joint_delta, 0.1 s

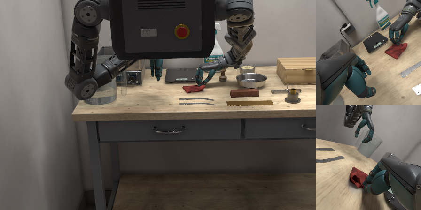R joints 54 12 -49 16 113 -86 -115, 582 -139 922, -7 44 -90, -13 89 44, 0, tips 14 40 125, 23 49 125, 4 46 125, -13 47 122. L joints 13 19 -46 123 -5 -93 49, 424 52 1019, -1 0 -100, -100 -1 1, 36, tips 15 -21 124, 21 -72 125, 4 -73 125, -13 -72 121. Torso joints 516. Base. Camera -1494 -72 1622, 93 6 -36, 5 -100 -4

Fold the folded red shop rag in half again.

R465550497645489537580500t503518493i497488495m501497498r500501500 L500501501500501500499499t500500500m500499500r500500500 B500500500
